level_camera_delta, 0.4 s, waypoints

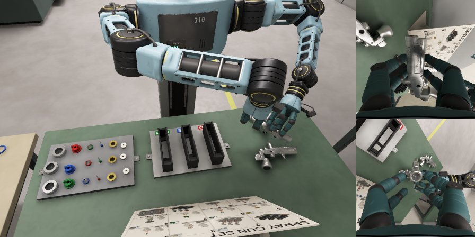R 237 450 403, 29 87 41, 51 -50 70, 35, tips 19 -26 130, 19 25 130, -19 25 130, -19 -25 130. L 337 565 423, -50 50 -71, -8 -84 -54, 28, tips 19 22 130, 19 -22 131, -19 -22 131, -19 22 131. Base. Camera 715, 1 77 64, 100 -1 0

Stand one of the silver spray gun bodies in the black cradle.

R513537519498500501502t500499501i500502501m500502501r500498501 L500499500500500500485t500469485i500545471m500545470r500456471 B500500500
